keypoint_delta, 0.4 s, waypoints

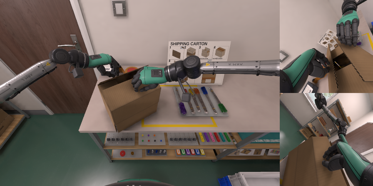R -1 353 354, -40 87 29, -91 -40 -9, 7, tips 15 36 125, 21 58 125, 4 57 125, -12 56 120, -28 61 110. L -120 339 439, 31 93 22, -76 38 -52, 3, tips 14 -40 123, 21 -58 125, 4 -58 125, -13 -59 121, -28 -60 109. Base. Head 0 45. Camera 1414, 0 73 69, 100 0 0

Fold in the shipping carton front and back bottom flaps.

R497503507499501497507505498t500500500i500500499m500500500r499506503l500499500 L503505497495503494506498502t506509503i500503499m500500500r500500501l500500500 B500500500
